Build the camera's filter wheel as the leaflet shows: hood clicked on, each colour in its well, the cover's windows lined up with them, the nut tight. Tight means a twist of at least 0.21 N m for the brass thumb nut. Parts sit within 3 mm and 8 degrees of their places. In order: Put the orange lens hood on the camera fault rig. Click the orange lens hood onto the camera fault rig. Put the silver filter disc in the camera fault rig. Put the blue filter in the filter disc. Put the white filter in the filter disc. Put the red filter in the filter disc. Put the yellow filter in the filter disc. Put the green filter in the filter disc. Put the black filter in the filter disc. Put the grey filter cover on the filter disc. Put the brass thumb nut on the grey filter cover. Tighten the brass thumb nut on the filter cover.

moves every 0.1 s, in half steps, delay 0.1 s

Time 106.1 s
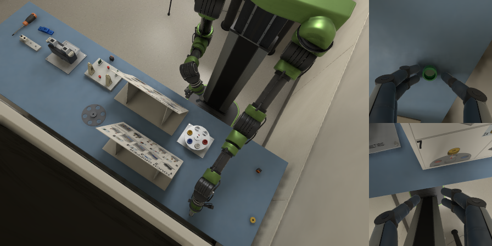C569 R549809402500600500421500561041t500471646i512529646m488529646e561781490 L549827254500600500468500405041t500529646i512471647m488472647e602749340

Lt500495500i500505500m500505500
Lt500495500i500505500m500505500
Lt500495500i500505500m500505500
Lt500495500i500505500m500505500
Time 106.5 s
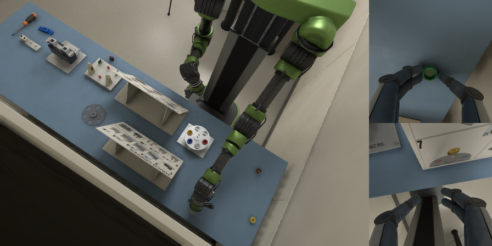C569 R549809402500600500421500561041t500471646i512529646m488529646e561781490 L549826254500600500468500405029t500524646i512477647m488477647e602749340

Lt500495500i500505500m500505500
Lt500498500i500501500m500501500
Lt500495498i500503499m500503499
Lt500494497i500504498m500504498
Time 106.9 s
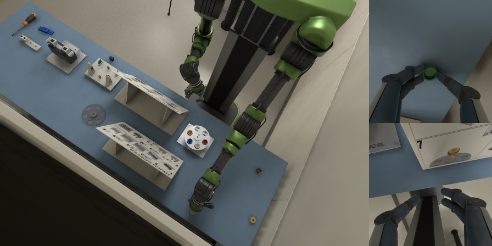C569 R549809402500600500421500561041t500471646i512529646m488529646e561781490 L549826254500600500468500405023t500521646i512480647m488481647e602749340

L503486503t500493497i500506498m500506498
L503462503t500494498
L522444511500492500500
L554434526500478500500
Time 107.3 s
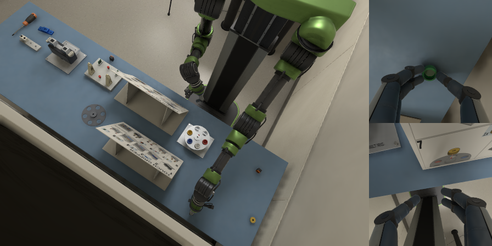C569 R549809402500600500421500561041t500471646i512529646m488529646e561781490 L549825254500600500468500405022t500520645i512480647m488481647e603750341

L589440544500466500500
L611448555500458500500
L621458559500454500500
L624464559501452498500
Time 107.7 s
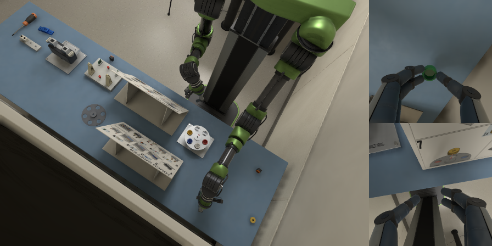C569 R549809402500600500421500561041t500471646i512529646m488529646e561781490 L558816258500600499479499402022t500520645i512480647m488481647e611763350

L624466559501452498500
L624466558501452498500
L624466559501452498500
L624466558501452498500
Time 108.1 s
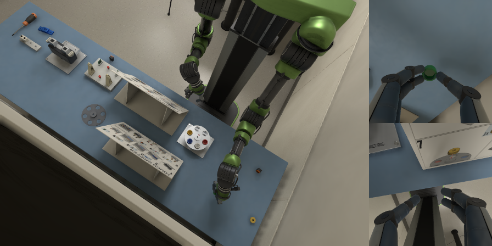C569 R549809402500600500421500561041t500471646i512529646m488529646e561781490 L580809268500600499509499400022t500520645i512480647m488481647e621773360

L624466559501452498500
L624466558501452498500
L624466558501452498500
L623468557501454498500
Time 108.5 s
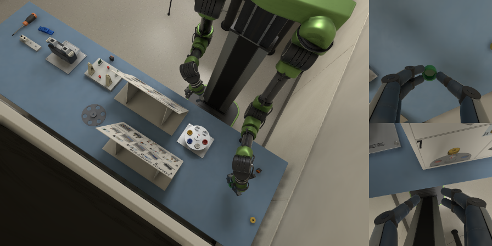C569 R549809402500600500421500561041t500471646i512529646m488529646e561781490 L600804278500600499535499406022t500520645i512480647m488481647e629778368

L614470555501456498500
L601472549501460498500
L582478540501468498500
L561482530501476498500
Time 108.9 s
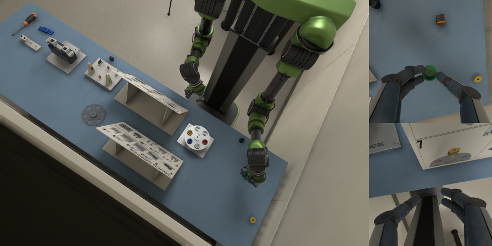C569 R549809402500600500421500561041t500471646i512529646m488529646e561781490 L619799287500600499557499418022t500520645i512480647m488481647e635781375

L541488520501484498500
hold
hold
hold
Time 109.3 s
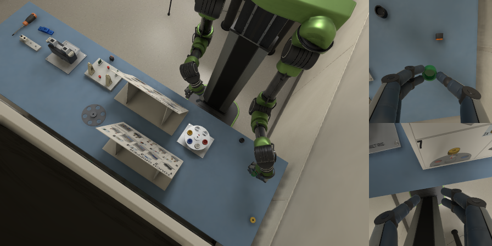C569 R549809402500600500421500561041t500471646i512529646m488529646e561781490 L627797290500600499566500425022t500520645i512480647m488481647e637782377

hold
B500499500
B499495500
B498486500
B496475500
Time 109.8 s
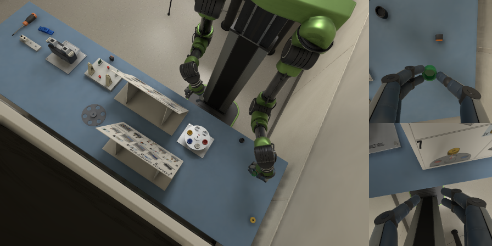C569 R549809402500600500421500561041t500471646i512529646m488529646e561781490 L627797290500600500566500425022t500520645i512480647m488481647e636782377

B494465500
B493456500
B492448501
B491441501
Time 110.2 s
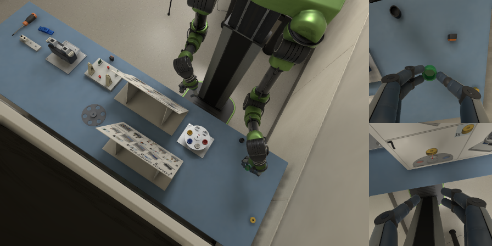C569 R539809411500600500421500561041t500471646i512529646m488529646e551781500 L617797300500600500566500425022t500520645i512480647m488481647e626782386

B490436500
B489433500
B489431501
B489430501
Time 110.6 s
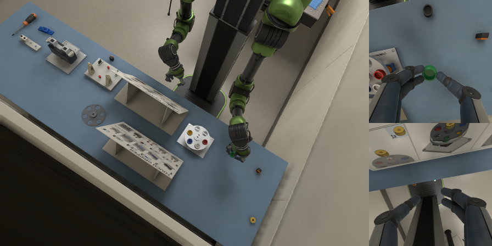C569 R521809426500600500421500561041t500471646i512529646m488529646e531781517 L600797315500600500566500425022t500520645i512480647m488481647e607782403

B489431500
B489434500
B490438500
B491444501
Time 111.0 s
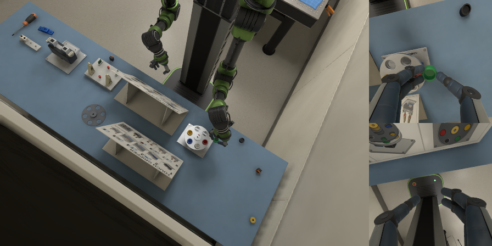C569 R499809446500600500420500561041t500471646i512529646m488529646e509781536 L578797335500600500566499425022t500520645i512480647m488481647e585782423

B493452501
B494460500
B495469500
B496479500
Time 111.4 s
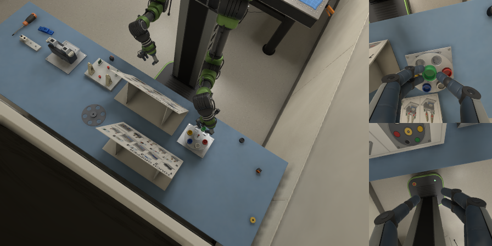C569 R481809462500600500420500560041t500471646i512529646m488529646e493781550 L559796351501600499566499425022t500520645i512480647m488481647e569782437

B498490500
hold
hold
hold
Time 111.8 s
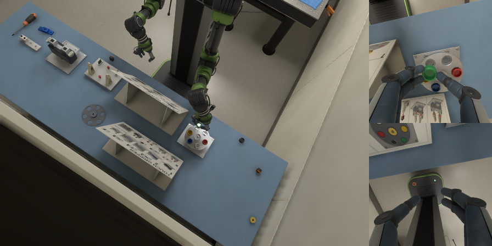C569 R476809466500600500420500561041t500471646i512529646m488529646e489781554 L555796355501600499566499425022t500520645i512480647m488481647e565782441

hold
hold
hold
hold
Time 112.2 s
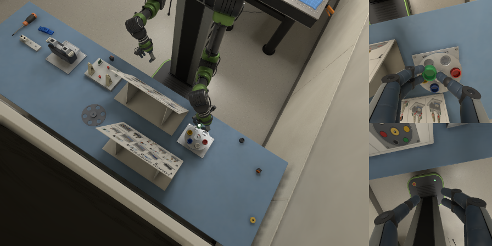C569 R477809465500600500420500560041t500471646i512529646m488529646e489781554 L556797354500600500566500425022t500520645i512480647m488481647e565782441

hold
L500516500
L500530500
L500536500
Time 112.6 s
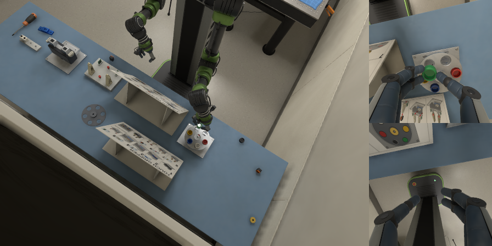C569 R477809465500600500420500560041t500471646i512529646m488529646e489781554 L556797354500600500566500425022t500520645i512480647m488481647e565782441

L501530501499502501500
L501518501
L500510503
L500504503500500500500
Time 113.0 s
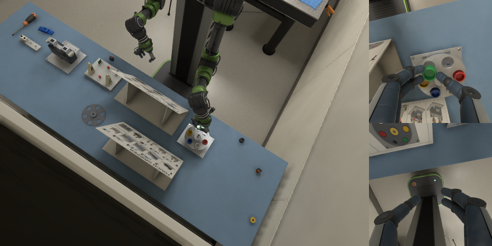C569 R477809465500600500420500560041t500471646i512529646m488529646e489781554 L556802354500600500566500425022t500520645i512480647m488481647e566783443

hold
hold
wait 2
L499506501
L497512500
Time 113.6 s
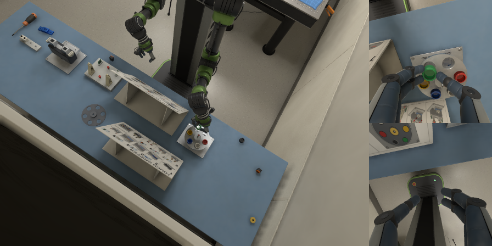C569 R477809465500600500420500560041t500471646i512529646m488529646e489781554 L556803354500600500566500425022t500520645i512480647m488481647e566783443

L496518502
L497516500
L499520501
L499524501
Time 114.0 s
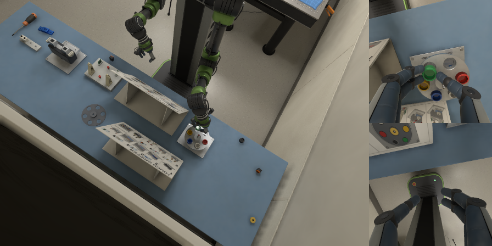C569 R477809465500600500420500560041t500471646i512529646m488529646e489781554 L555806354500600500566500425022t500520645i512480647m488481647e566783444

L500526503
L500522503
L501514501
L501508501
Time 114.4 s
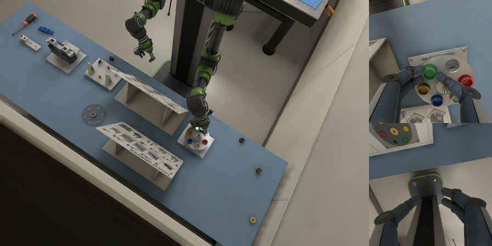C569 R477809465500600500420500560041t500471646i512529646m488529646e489781554 L555810354500600500566500425022t500520645i512480647m488481647e566783445

hold
hold
hold
Lt500496500m500505499
